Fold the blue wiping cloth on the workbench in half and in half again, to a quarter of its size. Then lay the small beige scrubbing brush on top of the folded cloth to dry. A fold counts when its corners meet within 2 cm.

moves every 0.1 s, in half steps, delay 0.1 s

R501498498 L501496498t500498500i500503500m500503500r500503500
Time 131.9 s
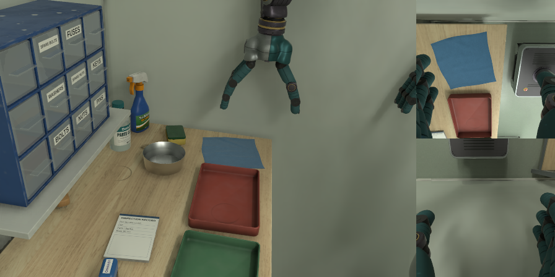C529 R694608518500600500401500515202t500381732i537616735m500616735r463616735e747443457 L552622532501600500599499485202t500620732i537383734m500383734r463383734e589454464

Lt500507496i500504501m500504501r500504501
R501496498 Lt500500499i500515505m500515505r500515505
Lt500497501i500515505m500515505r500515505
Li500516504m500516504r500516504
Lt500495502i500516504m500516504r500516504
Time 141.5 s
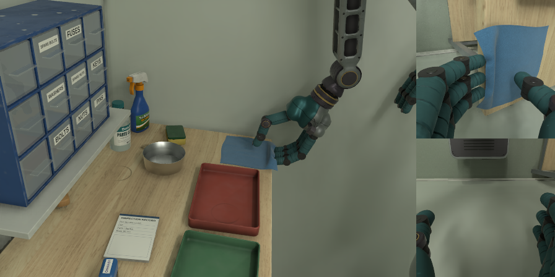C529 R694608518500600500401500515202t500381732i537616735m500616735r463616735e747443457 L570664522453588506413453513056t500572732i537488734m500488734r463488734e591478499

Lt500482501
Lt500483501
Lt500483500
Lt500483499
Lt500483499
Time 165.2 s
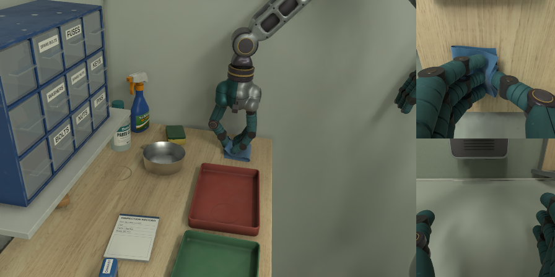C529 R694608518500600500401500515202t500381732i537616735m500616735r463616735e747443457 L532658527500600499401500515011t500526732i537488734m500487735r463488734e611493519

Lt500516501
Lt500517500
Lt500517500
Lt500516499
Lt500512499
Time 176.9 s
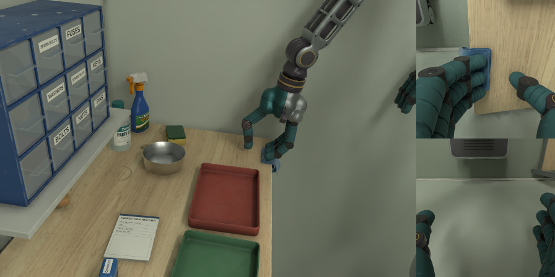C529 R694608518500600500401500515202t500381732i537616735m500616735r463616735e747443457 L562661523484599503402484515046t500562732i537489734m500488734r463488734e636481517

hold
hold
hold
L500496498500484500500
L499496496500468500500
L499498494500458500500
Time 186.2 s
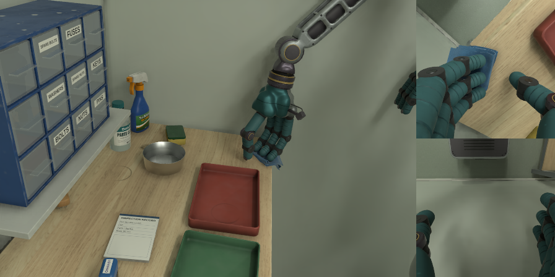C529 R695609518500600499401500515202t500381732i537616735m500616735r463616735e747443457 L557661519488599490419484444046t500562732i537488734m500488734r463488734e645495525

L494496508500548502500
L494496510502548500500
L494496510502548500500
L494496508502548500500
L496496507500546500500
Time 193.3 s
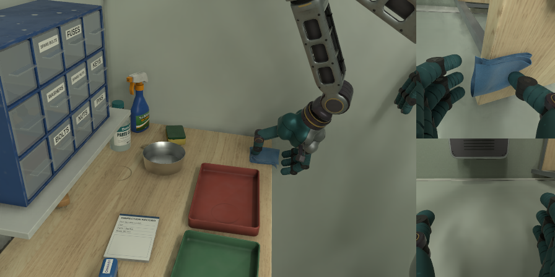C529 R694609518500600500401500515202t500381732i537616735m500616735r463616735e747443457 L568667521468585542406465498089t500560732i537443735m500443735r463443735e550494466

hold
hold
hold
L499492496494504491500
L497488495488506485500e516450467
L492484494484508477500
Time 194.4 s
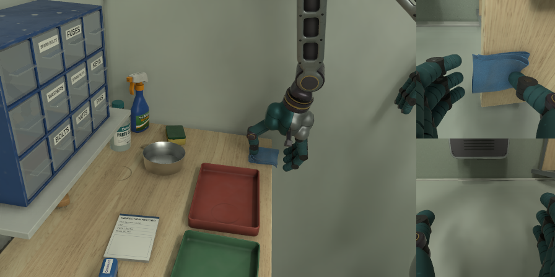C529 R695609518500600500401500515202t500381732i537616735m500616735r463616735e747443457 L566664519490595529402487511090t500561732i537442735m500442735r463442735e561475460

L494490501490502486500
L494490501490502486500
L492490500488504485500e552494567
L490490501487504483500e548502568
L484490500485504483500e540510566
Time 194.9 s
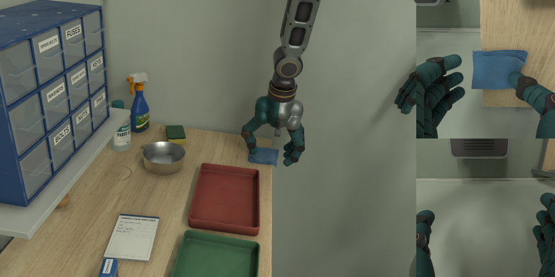C529 R695609518500600500401500515202t500381732i537616735m500616735r463616735e747443457 L565661520506598520401503516089t500560732i537442735m500442735r463442735e572470470

L476492502486504485500e532518562
L466494503489502490500e525522556
L458498505t500502501e513524542
L456500505
L452502506t500503501
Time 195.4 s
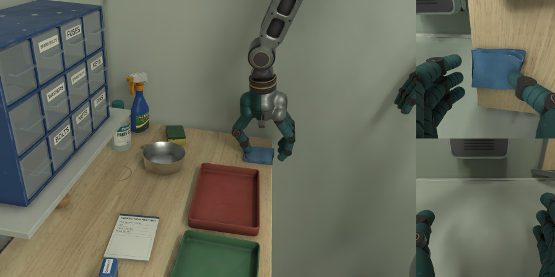C529 R695609518500600500401500515202t500381732i537616735m500616735r463616735e747443457 L558659521518598512403516517088t500559732i537442735m500442735r463442735e579472482

L454502506
L456500507500500500500t500504501
L466500505
Lt500504500e498516517
Lt500504500
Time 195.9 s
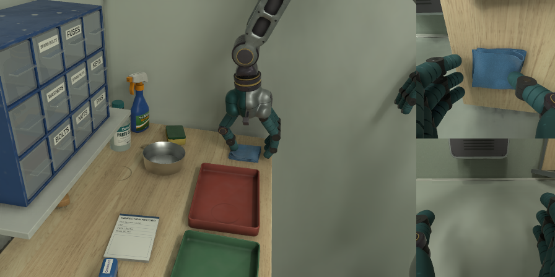C529 R695609518500600500401500515202t500381732i537616735m500616735r463616735e747443457 L547659523518598511403515517089t500559732i537442735m500442735r463442735e577476484

hold
Lt500504500
L500500498
L497480497
L497454495500496500500
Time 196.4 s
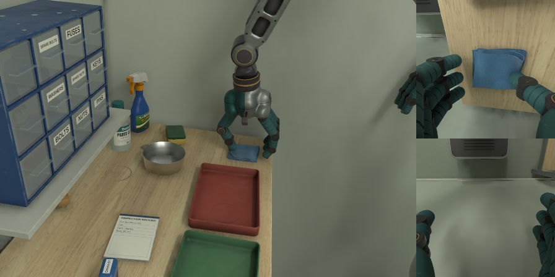C529 R695609518500600500401500515202t500381732i537616735m500616735r463616735e747443457 L547659523517598512403515517091t500561732i537442735m500442735r463442735e578476485

L489444480502480500500t500500501
L480454462506460499500t500498500
L466468441508442500500t500497500
L458474432511432501500
L459476430513428501500
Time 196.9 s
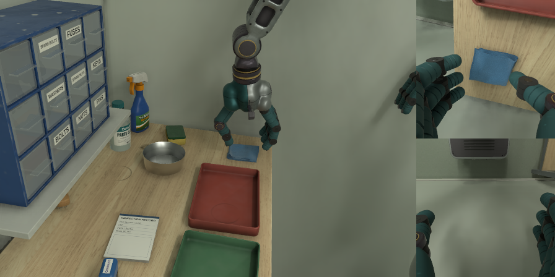C529 R695609518500600499401500515202t500381732i537616735m500616735r463616735e747443457 L542649517513597519401514492091t500562732i537442735m500442735r463442735e579467475

L460476432513428501500e478474421
L461478436513430501500e484478428
L461478438512432499500e490482438
L465480443510438499500
L468482446509442502500
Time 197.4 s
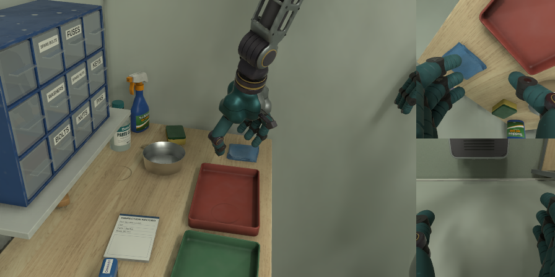C529 R695609518500600499401500515202t500381732i537616735m500616735r463616735e747443457 L530644501494594532426518435090t500561732i537442735m500442735r463442735e576459455

L473484449508446500500
L472484445508444500500e514492505
L468480446509440502500e519490516
L465480443509434502500e518492514
L461480438509430502500
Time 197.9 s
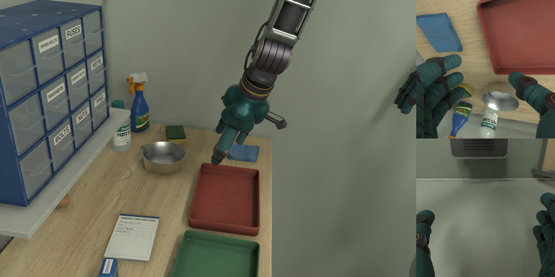C529 R694609518500600499401500515202t500381732i537616735m500616735r463616735e747443457 L521640488476591533470525408090t500561732i537442735m500442735r463442735e579455450

L456482433515430500500
L451484428522432496500
L447492429527444493500
L450498434531460490500e461524485
L457502439532470490500e454534499
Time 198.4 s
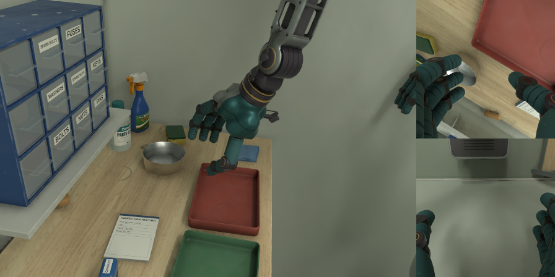C529 R695609518500600499401500515202t500381732i537616735m500616735r463616735e747443457 L508636471461588528528540413090t500561732i537442735m500442735r463442735e578455447

L460502440536474489500e447544510
L455502435541470490500e432560517
L449506430543468489500e419574506
L446506425546466486500e412582487
L443506422548464486500
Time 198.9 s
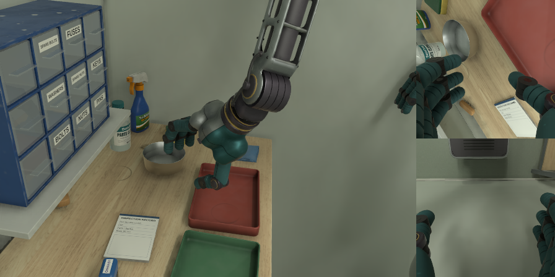C529 R695609518500600500401500515202t500381732i537616735m500616735r463616735e747443457 L496637456459579545554561442090t500561732i537442735m500442735r463442735e564467448

L440504420552460487500
L439504416555458488500
L436506413555458488500
L435506409557456488500
L436506411556456486500
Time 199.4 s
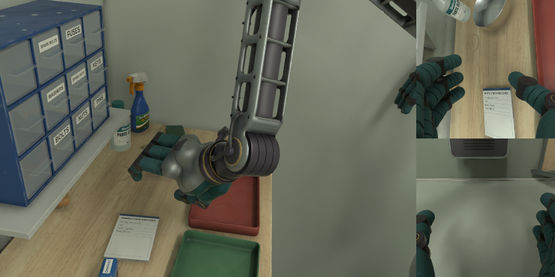C529 R695609518500600500401500515202t500381732i537616735m500616735r463616735e747443457 L480639436450561562575565496090t500561732i537442735m500442735r463442735e543489435

L439506416555458488500
L447504429547464490500
L459502446535470493500
L473498466522480498500
L488498486509490502500
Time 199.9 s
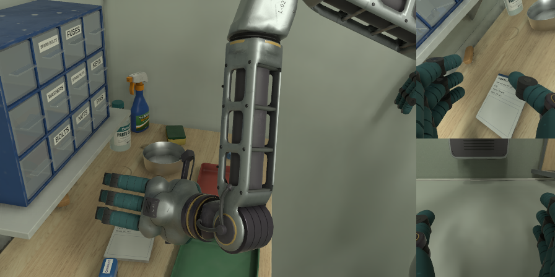C529 R694609518500600500401500515202t500381732i537616735m500616735r463616735e748444457 L465640416436540565576545547090t500561732i537442735m500442735r463442735e532508415

hold
L500498502
hold
hold
L501496498
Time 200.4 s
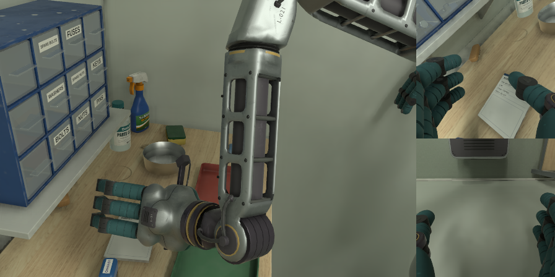C529 R694609518500600500401500515202t500381732i537616735m500616735r463616735e747444458 L463640415433538564573543552090t500561732i537442735m500442735r463442735e532510413

L500496500
hold
hold
hold
L484510517500500502500t500495500i500504500m500504500r500504500
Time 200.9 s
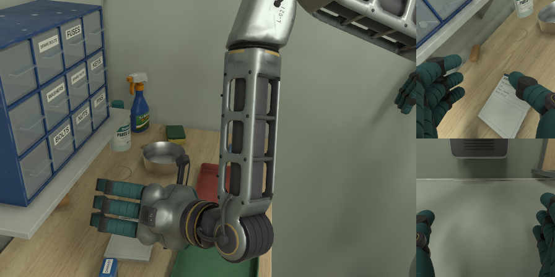C529 R695609518500600500401500515202t500381732i537616735m500616735r463616735e747444458 L462640415433538564573543552090t500561732i537442735m500442735r463442735e532510413

L464522536503500503500t500490500i500510500m500510500r500510500
L446534557503502505500t500488500i500512500m500512500r500512500
L438536557501502506500t500488500i500512500m500512500r500512500
L440538555501500506500t500487500i500512500m500512500r500512500
L445532543501498506500t500497499i500501500m500501500r500501500
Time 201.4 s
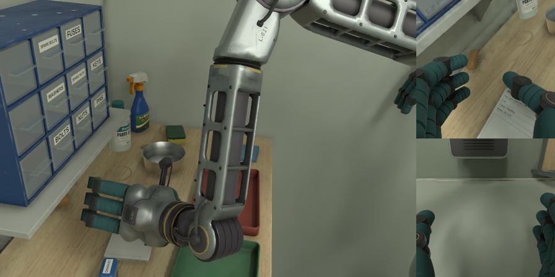C529 R694609518500600500401500515202t500381732i537616735m500616735r463616735e747444457 L451648426433534566573545551064t500548732i537456735m500456735r463456735e529518416

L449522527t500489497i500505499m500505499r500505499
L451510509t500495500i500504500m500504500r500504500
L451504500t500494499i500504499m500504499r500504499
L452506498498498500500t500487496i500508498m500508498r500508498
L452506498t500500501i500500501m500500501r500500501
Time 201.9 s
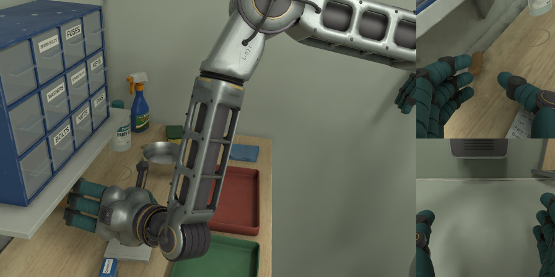C529 R695609518500600500401500515202t500381732i537616735m500616735r463616735e748443457 L437653432432532566572546552046t500538731i537463734m500463734r463463734e527526418

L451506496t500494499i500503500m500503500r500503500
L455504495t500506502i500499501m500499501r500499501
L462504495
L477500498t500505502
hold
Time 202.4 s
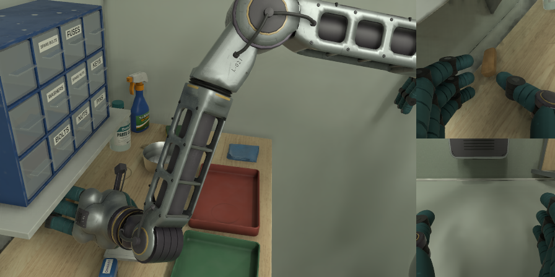C529 R694609518500600500401500515202t500381732i537616735m500616735r463616735e748443457 L425656432433532567573546551044t500537731i537465734m500465734r463465734e526532417

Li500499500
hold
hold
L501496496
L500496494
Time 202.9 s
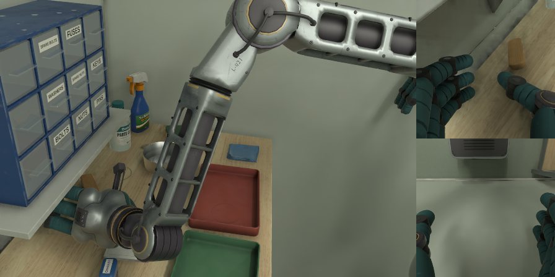C529 R695609518500600500401500515202t500381732i537616735m500616735r463616735e747443457 L425656432432532566572546552045t500538732i537464734m500465734r463465734e526533417

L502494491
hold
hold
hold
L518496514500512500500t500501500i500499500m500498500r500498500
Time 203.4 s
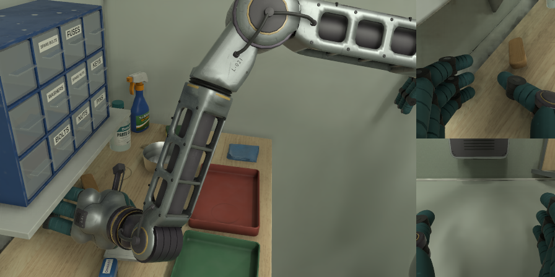C529 R695609518500600500401500515202t500381732i537616735m500616735r463616735e747443457 L425655431432532566572546552045t500538732i537464734m500465734r463465734e526532417

L537496530498524500500t500503500i500497500m500496500r500496500
L551498539497530503500
L552496542497532503500
L538498542498528500500e498520515
L517498541500520500500
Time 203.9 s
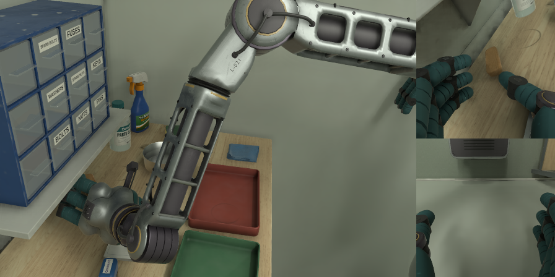C529 R695609518500600500401500515202t500381732i537616735m500616735r463616735e747444457 L435656440446534577580549535052t500541732i537461734m500461734r463461734e526533418

L498502542500512500500
L487500538
L482500536
L482502536
L484502535
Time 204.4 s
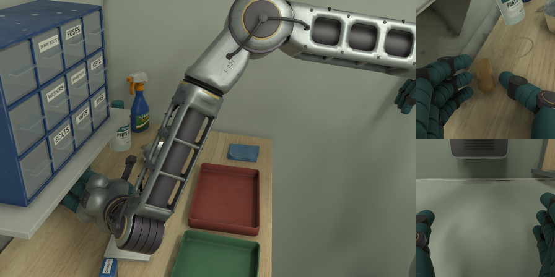C529 R694609518500600500401500515202t500381732i537616735m500616735r463616735e747443457 L433657451452534581583548528052t500541732i537461734m500461734r463461734e525536422

L485500531
L490498517
hold
hold
hold
